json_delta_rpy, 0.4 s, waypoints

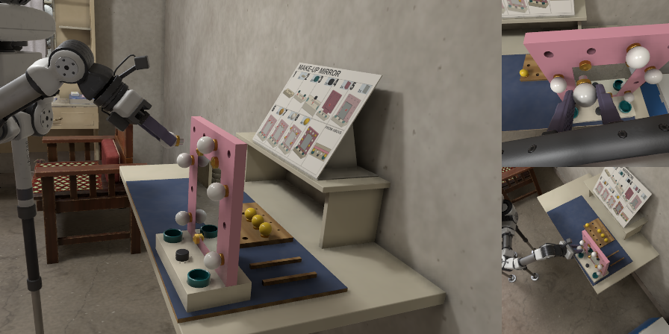R 714 -335 299, 72 28 -64, 49 -85 18, 32. Base. Camera 909 -1170 501, -2 96 -28, 100 4 7

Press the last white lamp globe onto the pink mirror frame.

{"arm": {"position": {"x": 35.2, "y": -0.2, "z": 9.0}, "rotation": {"roll": 12.5, "pitch": -1.8, "yaw": -2.0}, "grip": 0.20}, "base": {"forward": 0.1, "left": 0.6, "turn_left": 0.0}}
